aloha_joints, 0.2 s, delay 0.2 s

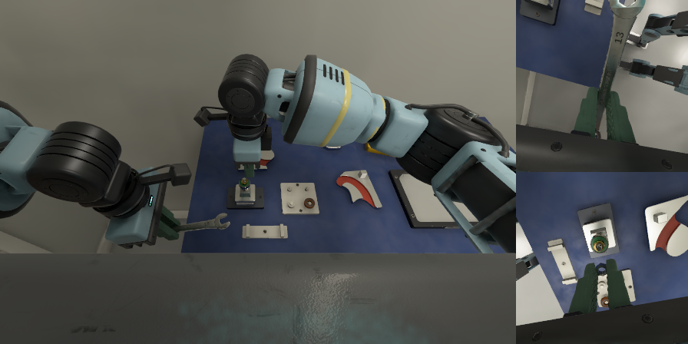R joints 87 9 -77 93 75 -101 -10, 424 19 138, 0 0 -100, 100 0 0, 13. L joints 104 55 -99 143 83 -73 3, 278 160 143, 1 -20 -98, -100 -7 0, 12. Torso joints 497. Base. Head 0 54. Camera 114 0 552, 59 0 -81, 0 -100 0
[1.808, 0.959, -1.729, 2.500, 1.452, -1.270, 0.044, 0.11, 1.521, 0.157, -1.351, 1.617, 1.306, -1.756, -0.167, 0.11, 0.497, 0.000, 0.000, 0.000, 0.000, 0.944]

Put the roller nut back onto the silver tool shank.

[1.808, 0.960, -1.729, 2.500, 1.453, -1.270, 0.043, 0.00, 1.494, 0.123, -1.375, 1.580, 1.272, -1.726, -0.168, 0.08, 0.497, 0.000, 0.000, 0.000, 0.000, 0.943]
